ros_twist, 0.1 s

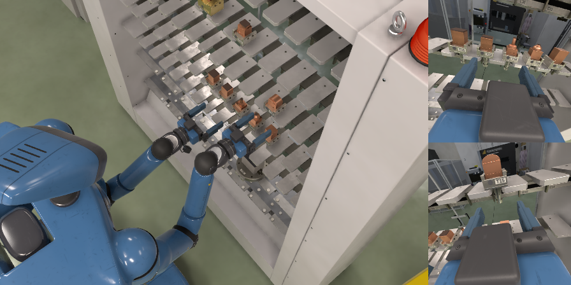R 649 -73 1267, 100 1 0, 1 -100 0, 74. L 601 127 1129, 100 0 0, 0 -100 0, 94. Base. Camera 55 -632 2596, 29 39 -87, 78 -62 -2

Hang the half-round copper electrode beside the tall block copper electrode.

right_twist: {linear: {x: -0.004, y: 0.005, z: 0.169}, angular: {x: 0.00, y: 0.00, z: 0.00}}
right_gripper: {position: 0.074}
left_twist: {linear: {x: 0.000, y: 0.000, z: 0.000}, angular: {x: 0.00, y: 0.00, z: 0.00}}
left_gripper: {position: 0.094}
cmd_vel: {linear: {x: 0.000, y: 0.000}, angular: {z: 0.00}}
